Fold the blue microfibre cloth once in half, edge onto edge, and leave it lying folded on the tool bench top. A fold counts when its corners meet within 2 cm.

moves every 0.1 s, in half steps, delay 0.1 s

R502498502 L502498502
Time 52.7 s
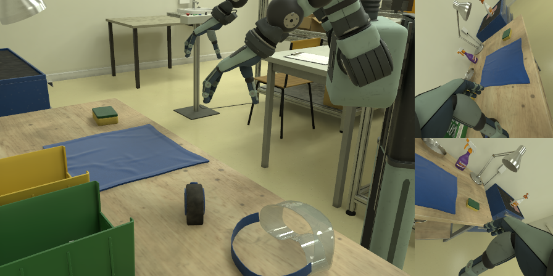C522 R495564574499600500401499517081t513490603i518589604m503590605r489590602e566496614 L511566463500600501599500483081t513510603i518411604m503411605r489410602e558489506

R502502487496496501500t500503501i500497501m500496500r500496500 L490502500500496500500t500497501i500503501m500504500r500504500
R502508467492490501500t500507501i500493501m500493500r500493500 L469508499500490500500t500493501i500507501m500507500r500507500
R500516443488486502500t500510501i500490501m500490500r500490500 L447514497500484500500t500490501i500510501m500510500r500510500
R497522425486484502500t500511500i500490500m500489500r500490500 L430518492498482500500t500489500i500510500m500511500r500510500
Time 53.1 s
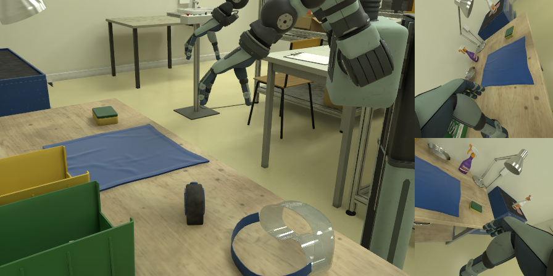C522 R495565569499600497401499513076t513495605i518583606m503584605r490584602e565497614 L507567462500600501599500487077t513505605i518417606m503416605r490415602e556490506

R495524414484482503500t500511500i500490500m500489500r500490500 L419524490498480502500t500489500i500510500m500511500r500511500
R496526405484480503500t500511500i500490500m500489500r500489500 L413526491500478502500t500489500i500510500m500511500r500511500
R497528403484480503500t500511500i500489500m500489500r500489500 L413526491500478502500t500489500i500511500m500511500r500511500
R499530403484482503500t500502500i500497500m500496500r500494500 L413526491498478500500t500489500i500511500m500511500r500511500
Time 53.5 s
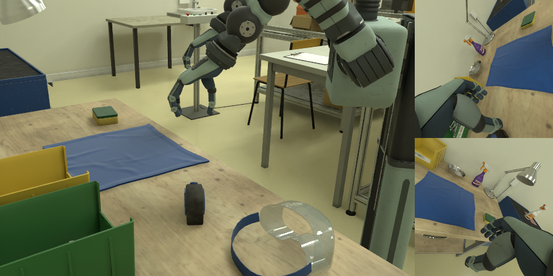C522 R493571548499599485400498498046t513510605i518568606m503569605r490569602e559502607 L487573460500600501600500504046t513490605i518432606m503431605r490431602e546497506

R499532403482480503500t500509499i500496499m500498499r500495500 L411530493498478500500t500497500i500501500m500501500r500506500
R497534405482480503500t500500499i500498500m500498500r500499500 L411532493498478502500t501487498i500507499m500504499r500505500e452552494
R496536409482482503500t500503500i500495500m500495500r500496500 L415534493498480502500t500500499i500503500m500503500r500502500e454554490
R497538405482482503500t500501500i500499500m500500501 L415536493498480502500t500498500i500504500m500505500r500502500
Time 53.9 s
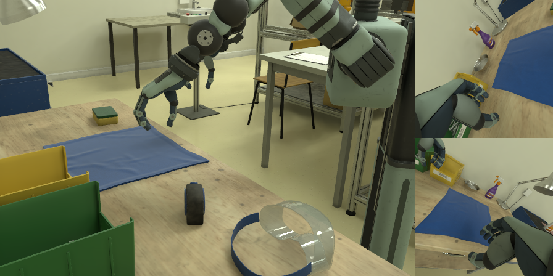C522 R492578529500597475401496486039t513514604i518565605m503566605r490565602e554508601 L470579458500600500598500518031t513481604i518438605m503437605r490438602e539504506

R498540407484480503500t501514498i500493499m500498499r500498500 L417538492500478502500t500494499i500504499m500502500
R498544409484480503500t500501500i500499500m500498500 L417542492500478502500t501482496i500510498m500504499r500501500
R497548413482480503500t500502500i500498500m500498500 L421546492498478500500t500501500i500499500m500501500
R497554415482480503500t499495501i500502500 L424552493498478500500t499507502i500496501
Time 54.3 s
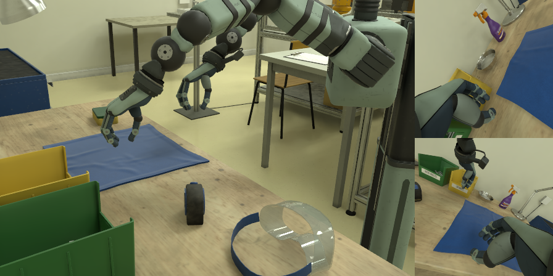C522 R491586509502593464404492473029t513520604i518561605m503563605r490563602e549518591 L452588456500600501595500532015t513471602i518446604m503441605r490440602e531515501

R497558425484482503500i500501500 L432556496498480502500i500495501
R499558437484482503500e482582469 L446556495498480502500
R502554453484484503500t500499500e481586485 L463552496500482502500t500501500
R503550471486486502500e485578497 L476546500500484502500
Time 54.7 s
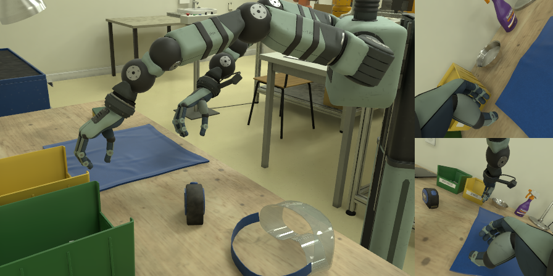C522 R490599494507589455409487461033t512517604i518562605m503563605r490563602e545533583 L439600455500600500589500546028t512481605i518441605m503441605r490440602e524530495

R502542486488488502500 L488538502498486502500
R501534496488488502500 L498528502498486500500
R502520502492490501500 L503516504500490500500
hold
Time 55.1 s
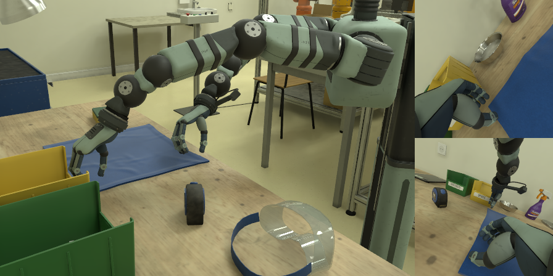C522 R489608491510585448413483454033t512516604i518562605m503563605r490563602e542547584 L436608455500600500583500556028t512481604i518441605m503441605r490440602e522540493

hold
hold
hold
R502498502
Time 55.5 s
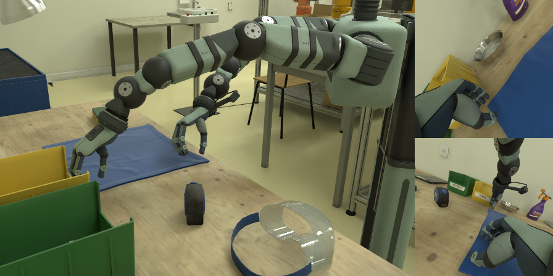C522 R489608490511585448413482453033t512516604i518562605m503563605r490563602e542547584 L436608454500600500583500556028t512481604i518441605m503441605r490440602e522540493

R503496504 L507496503
R505496503 L507496505
R505496505
hold
hold
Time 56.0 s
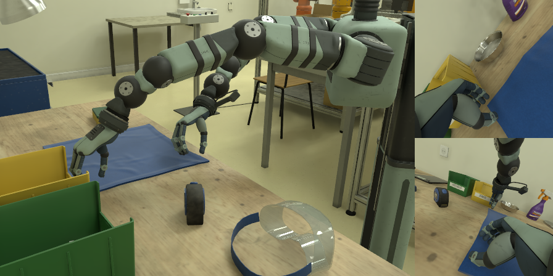C522 R490607491511585448413482454033t512516604i518562605m503563605r490563602e542547584 L436608455500600500583500556028t512481604i518441605m503441605r490440602e522539493

hold
R504502501 L507504503
R509516503 L511518504
R509524505 L511526506
R507518503 L507520507
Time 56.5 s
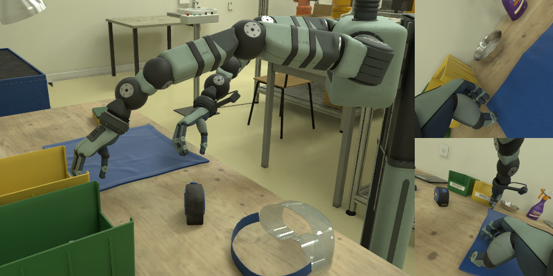C522 R490609491510585448413482454033t512516604i518562605m503563605r490563602e542547584 L437610455500600500583500556028t512481604i518441605m503441605r490440602e522540494

R504510501 L505510505
R504506501498500502500 L505506503
R503506504 L504504501
R503506504 L504504501
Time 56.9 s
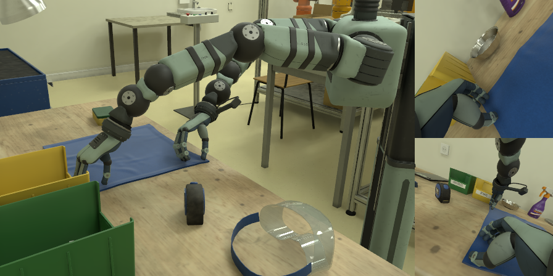C522 R490612491510585448413481454033t512516604i518562605m503563605r490563602e542550584 L437614455500600500583500556028t512481604i518441605m503441605r490440602e522542495

R502508502 L504504501
L503506504
L502506502
hold
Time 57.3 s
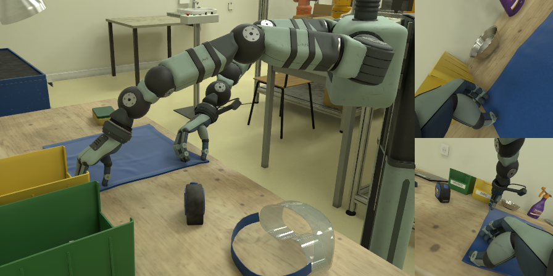C522 R490612491509584447413481454033t514517604i518562605m503563605r490563602e542550584 L437614455500600500583500556027t512481604i518441605m503441605r490440602e521543494

Lm500499500
Rt498500501
Rr499499500
Lm500499501
R502508502t498499500 L502506502t501501500
Rt499503500i500498500m500497500r500497500 L504506501t500498500i500502500m500502500r500503500
R500506500t499506499i500496500m500495500r500495500 L505506503t500495500i500505500m500505500r500505500
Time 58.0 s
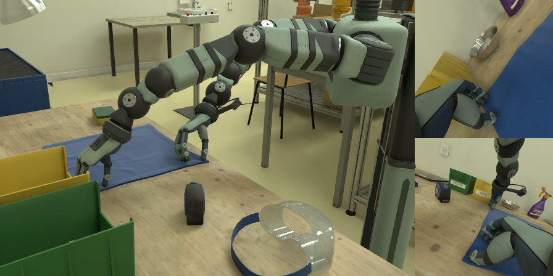C522 R490612491510584447413481454032t514517605i518562605m503562605r490563602e542550584 L437615455500600500583500556027t512481604i518441605m503441605r490440602e521543494

R500506498i500496500m500495500 L507506505r500505500
R500506498t499505500i500496500m500495500r500495500 L507506505t500495500i500505500m500504500r500505500
R500508498i500496500m500495500r500495500 L509506505t501495500i500505500m500504500r500505500
R500508498t499503500i500496500m500495500r500495500 L509506505t501495500i500505500m500504500r500505500
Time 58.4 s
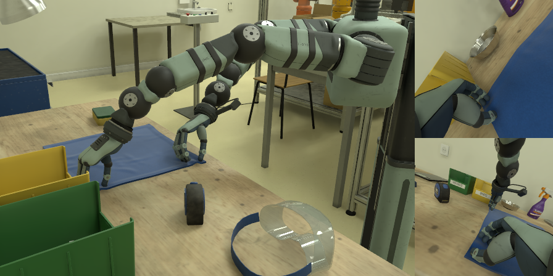C522 R490612491509584447413481454022t513523604i518557605m503557605r490560602e542551583 L437615456500600500583500556020t512478605i518445605m503446605r490445602e521542495

R500506498t499504500i500496500m500495500r499495500 Lt501495500i500505500m500504500r500505500
R502506498t499505500i500496500m500495500 L507506503t501495500i500506500m500504500r500505500
R502508498i500496500m500495500r499496500 L509506505t501494500i500506500m500504501r500505500
R502508498t500505500i500496500m500495500r500496500 Lt501494500i500506500m500504501r500505500
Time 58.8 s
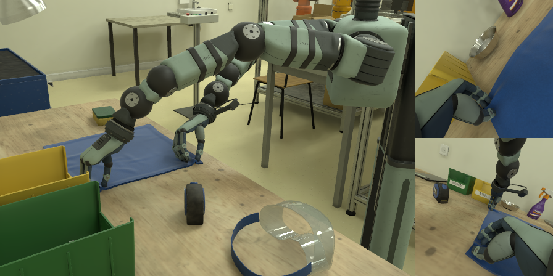C522 R489612490509584447413480454012t513527605i518553605m503551605r490555602e543551582 L438614456500600500583500556011t512474605i518451606m504450605r490452602e521541496

R502508498t500505500i500495500m500494500r500498500 L507508505t500494499i500507499m500505500r500505500
R500508498t500505500i500495500m500494500r500501500 L507508505t500493499i500507498m500506499r500506500
R502508498t500506500i500495500m500494499 L509506505500500498500t500492499i500507498m500506499r500506500
Rt500506500i500495500m500493499 Lt500497499i500502499m500506499
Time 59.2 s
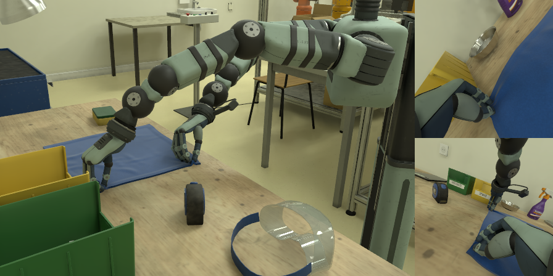C522 R488612490509585447413480454002t513531605i518547605m503546606r490552601e543552581 L439614457499600500583501556003t512470605i518455606m503455606r489458603e522540497

Rt500508499i500494499m500498499 Lt501493498i499504499m500502499
Rt500507499i500493499 Lt502480493i498511496m500506497
Rt501508498i500497499m500496498 Lt504470486i498518492m501509495
Rt502521493i499491497m501491497r500501501 Lt505465482i498521490m501510494
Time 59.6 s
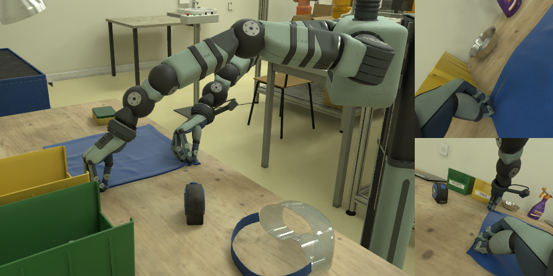C522 R488612489509584447413480454000t512533606i518542606m503545606r490553601e543552581 L439614457500600500583500556001t512470605i517456606m503456606r490462602e522540498

Rt504532485i498486493m501486494r500499500
Rt505537481i498484491m502485493r500498500e499526504
Rm500485493
Lm502509496
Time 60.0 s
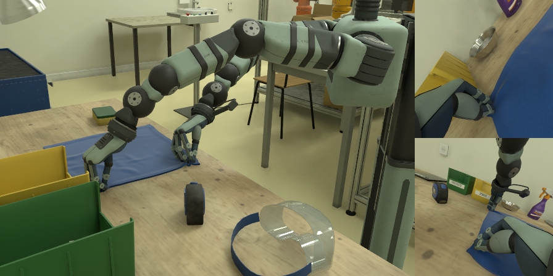C522 R488612489509585447413480454000t512535606i518539604m505545607r490553601e543554582 L439614457500600500583500556000t513468605i518456606m502458605r490462602e522540498

R503508504i498485492r500499500
R504500501 L504500497500500500500
R510482496500502500500 L506482491498500502500
R516460489498504502500r500498500 L509460482497502505500
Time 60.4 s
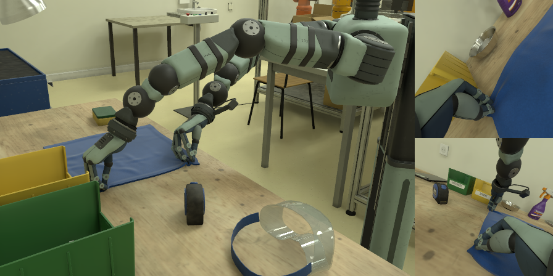C522 R488611489509585447413481454000t511537605i518539604m503545608r490551601e543554583 L440614456499600500583501556000t513469605i518456606m502459605r490462602e522539498

R523436480497504505500 L516434473497502505500
R525434479497504505500 L520432474497502505500t504466482
R518460487r500499500 L514458485
Rr500499500 L506486497
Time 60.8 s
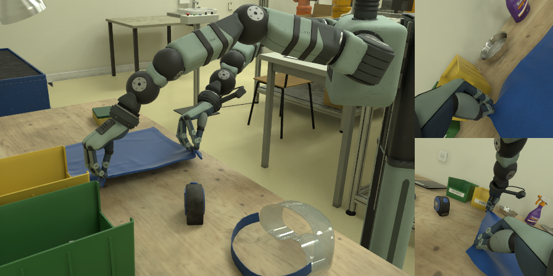C522 R492601485506584446413478457000t511538605i518539604m503546608r490550601e543547583 L442603451496600498584504555000t513468605i519456606m502459605r490462602e523532498

R500500502
Rr500499500
Rr500499500
Rr500499500
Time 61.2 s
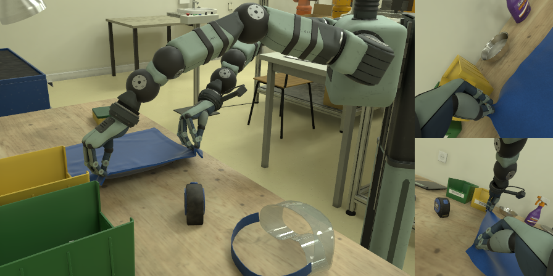C522 R492601485506584446413478457000t511538605i518539604m503546608r490548601e543547582 L441603451497600498584504555000t513468605i519456606m502459605r490462602e524531498

Rr500499500
R505498503r500499500
Rr500499500
R502498502r500499500
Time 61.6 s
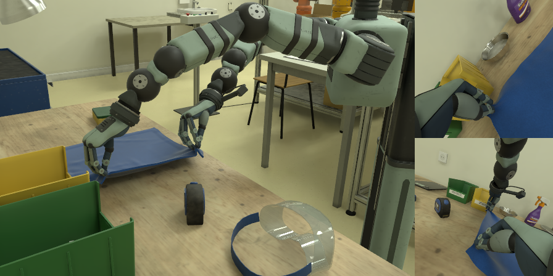C522 R492601485506584446413478457000t511538605i518539604m503546608r490547601e543546583 L442603451497600498584504555000t513468605i519456606m502459605r490462602e524531498

Rr500499500
Rr500499500
Rr500499500
Rr500499500
Rr500499500
Rr500499500
Rr500499500
Rr500499500
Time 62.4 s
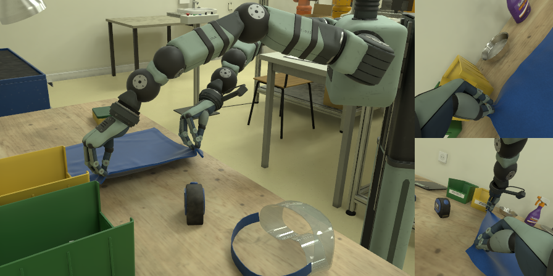C522 R492601485506584446413478457000t511538605i518539604m503546608r490545601e543546583 L442603451497600498584504555000t513468605i519456606m502459605r490462602e524531498

Rr500499500
Rr500499500
Rr500499500
Rr500498499
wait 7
R511456492497502505500 L510456490497500505500
R519416480495504507500 L519414478495500509500
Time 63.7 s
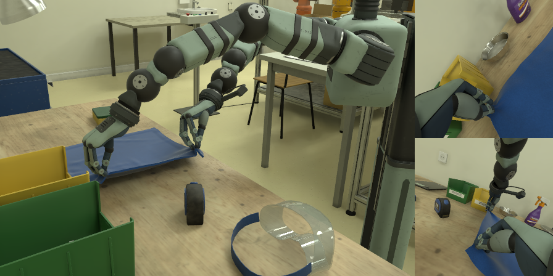C522 R492600485506584446413478457000t511538605i518539604m503546608r490543600e543546583 L442602451497600497584504555000t512468605i519456606m502459605r490462602e524531498

R521402482495504507500 L521400480495502509500
R518416489495504507500m502483491e508466497 L518416489497502507500
R507434495497504505500 L509434494497502505500
R502452500496504503500 L502450500496502503500
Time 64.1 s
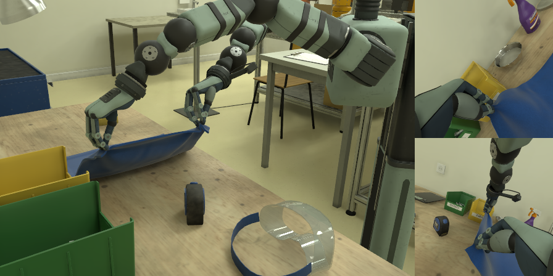C522 R495582481499582442413472460000t511538605i518539604m502546608r490543600e544537582 L445584447490599495584511554000t512468605i519456606m502459605r490462602e528520499

R502472502498502502500 L500472502
L502488502
R504496501 L504496501500500502500
hold
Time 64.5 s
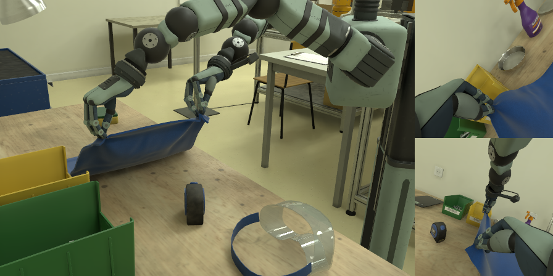C522 R495577481498581442412470462000t511539605i518539604m502546608r490543600e545534583 L444579447490599493584512553000t512468605i519456606m502459605r490462602e530517499

hold
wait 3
R502500502
hold
hold
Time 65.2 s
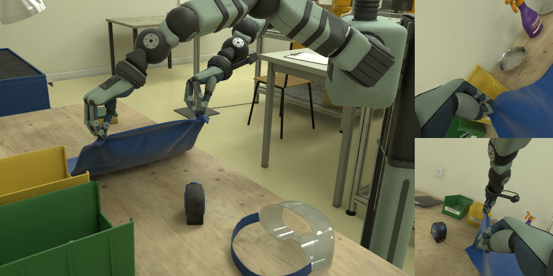C522 R495577480498581442412470462000t511539605i518539604m502546608r490543600e545534583 L444579447489599494584513553000t512468605i519456606m502459605r490462602e530517499

R503498504
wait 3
R493510516500498498500 L495510515497502505500
R483524529501498496500 L483524531495504509500
R473542543503498495500 L473542545494506511500
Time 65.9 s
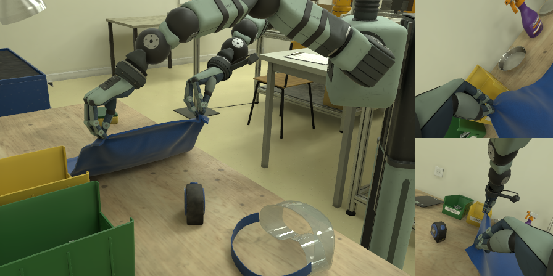C522 R494578481499581442413471461000t511539605i518539604m502546608r490543600e545535583 L444580447488599493584514552000t512468605i519456606m502459605r490462602e529518500

R468552550505496495500 L467552553492506514500e478550538
R465562555505494493500 L463562557490506514500
R462564560503496493500 L460564562490506514500
R460562564503496493500 L457562566493506516500
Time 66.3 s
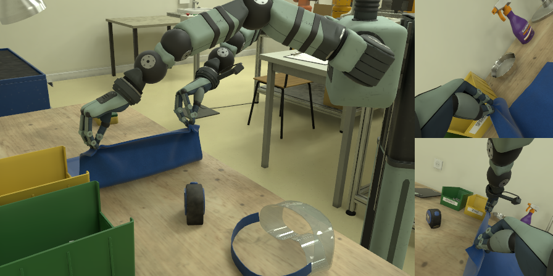C522 R486591492504583445413476458000t511539605i518539604m502546608r490543600e541542590 L435593459478597488585525547000t512468605i519456606m502458605r490462602e525529510

R459554566505496495500 L455554569493506516500
R459542566505496495500 L457542566492506514500
R462532560503496495500 L460530562492506512500
R468520550 L468518550
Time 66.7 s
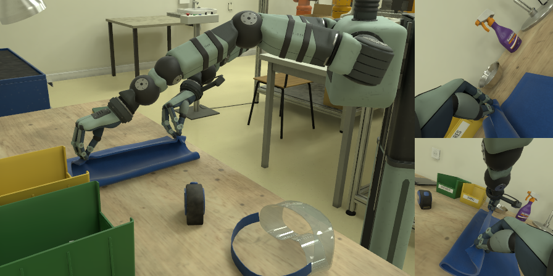C522 R477601505509584447413481455000t511539605i518539604m502546608r490543600e540548595 L425603472469594484584535542000t512468605i519456606m502458605r490462602e523541515

R477512541 L477512541
R490504524 L488504522500500502500
R500500510
hold
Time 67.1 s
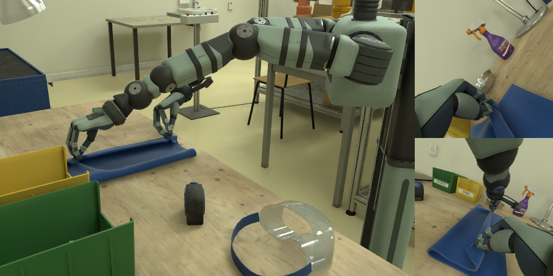C522 R473604512510584447413482454000t511539605i518539604m502546608r490543600e540549596 L421606479467593483583537541000t512468605i519456606m502458605r490462602e522545516

hold
hold
hold
R496498513 L494496513
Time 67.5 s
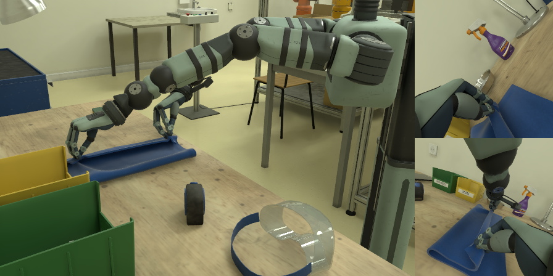C522 R473604512510585448413482454000t511539605i518539604m502546608r490543600e540549597 L421606479466593483583537541000t512468605i519456606m502458605r490462602e522545516

R490498522 L488496522
R493498519 L489498520
hold
hold
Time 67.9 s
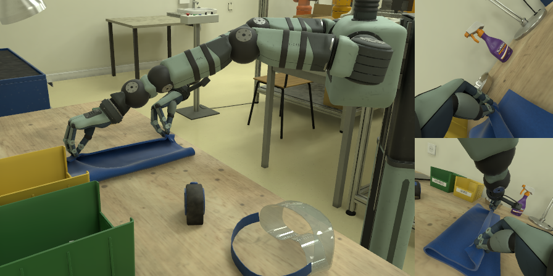C522 R471604515510584447413482454000t511539605i518539604m502546608r490543600e539550598 L418606482467593483583537541000t512468605i519456606m502458605r490462602e522546515

hold
R504498501
Rt506531483m502483491r500501501 Lr500499500
R505498503t504518492i499497498m501493495r499507502 L502496502t503479490i498509496m502500498r499493501
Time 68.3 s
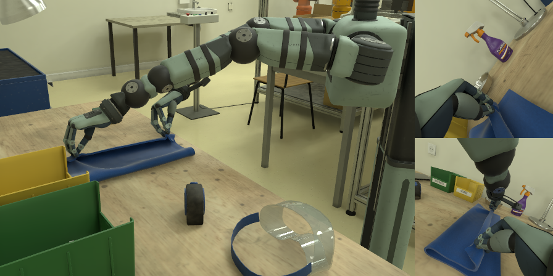C522 R471604515510585448413482454000t511539605i518539604m503546608r490543600e539550598 L418606482466593483583537541000t512468605i519456606m502458605r490462602e522547515

Rt502493500i501516503m500510499r499515502 Lt501504499i499490500m500484501r498479502
R505494505t502474501i500529501m500519498r500524501 L502496500t500523500i500475500m500476501r499468501
R507494505t503470501i501525500m502519498 L502494500t500526500i499475499m501475500r501479499
Rt501474499i499516498m501512498 L502496500m501485499
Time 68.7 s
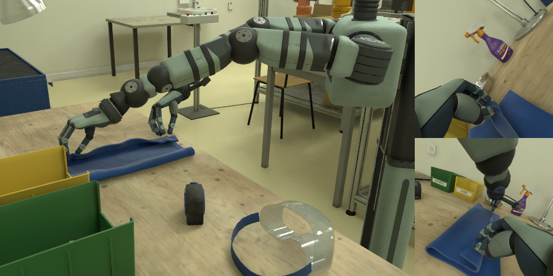C522 R471603515510585448413482454030t513521606i518564606m503563607r490565602e539549598 L418606482466593483583538541036t513484605i518436606m502436606r488434604e522547514

R505496503t500487499i499507499m500508499r500506500 L502494500t500509499i500494499m501493499r501495498
R505494503t499495499m500504499 Lt500502500
R505492503 L504492501
R502482502 L507482503
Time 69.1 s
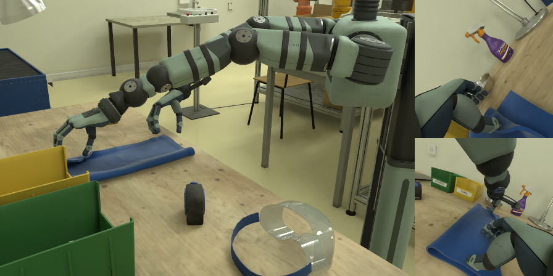C522 R472603515510585448413482454049t513508604i517570605m503570605r490570602e539549599 L418605482466593483583537541050t513492605i518429605m503429605r489430602e522547514

R500468500 L511466506
R507448503 L517448507
R516436509e503466520 L523432506
R528426519e505458538 L535426504
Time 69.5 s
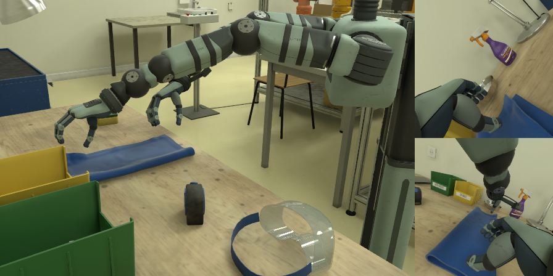C522 R472594516510585448413482454049t513508604i517570605m503570605r490571602e540543601 L420596482466593483583538541050t513492605i518430605m503429605r489429602e524538518

R541426527 L548426508
R553436535 L562436507
R560448538 L570446508
R557464535 L566464509
